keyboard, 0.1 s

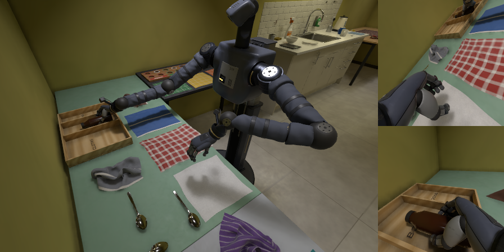R -554 687 943, -57 76 -30, -54 -8 84, 47, tips 16 10 125, 21 73 125, 3 73 125, -13 70 122, -27 86 110. L 57 619 589, 0 100 1, 99 0 14, 36, tips 15 -22 124, 21 -72 126, 4 -72 125, -12 -72 122, -28 -75 109. Base. Camera 732, 1 61 79, 100 -2 0

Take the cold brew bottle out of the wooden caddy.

R> r7 s1 x15
